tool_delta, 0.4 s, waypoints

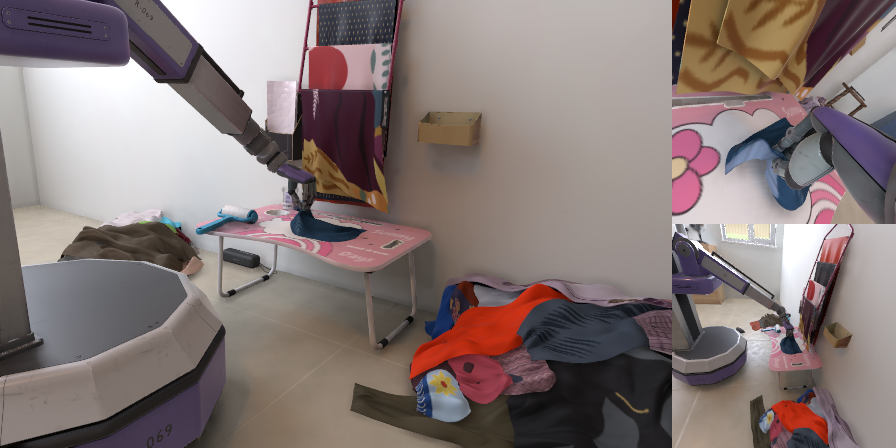R -77 298 1325, 16 99 -2, 98 -16 -10, 0, tips 15 36 121, 25 50 120, 5 52 124, -13 48 119, -28 50 106. Camera 622, 1 26 97, 100 -3 0

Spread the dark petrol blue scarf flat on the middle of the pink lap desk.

R512473522500500499499t503522491i495487494m500491496r500500500l500501500
